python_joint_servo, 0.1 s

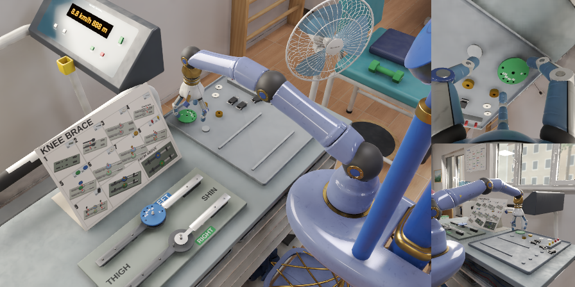R joints -5 64 -8 40 7 74 -1, 709 20 63, 4 0 -100, 100 0 4, 92, tips 0 -54 147, 47 27 147, -47 27 147. Torso joints 538. Base. Camera -133 888 1138, 44 -53 -72, -76 -65 1
arm.servo_j([-0.079, 1.110, -0.141, 0.707, 0.131, 1.295, -0.016])
arm.gripper.move(0.092)
arm.move_thumb(0.000, -0.054, 0.147)
arm.move_index(0.047, 0.027, 0.147)
arm.move_middle(-0.047, 0.027, 0.147)
torso.move(0.538)
base.move(0.000, 0.000, 0.000)

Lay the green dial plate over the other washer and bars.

arm.servo_j([-0.068, 1.168, -0.140, 0.615, 0.131, 1.321, -0.014])
arm.gripper.move(0.093)
arm.move_thumb(0.000, -0.055, 0.147)
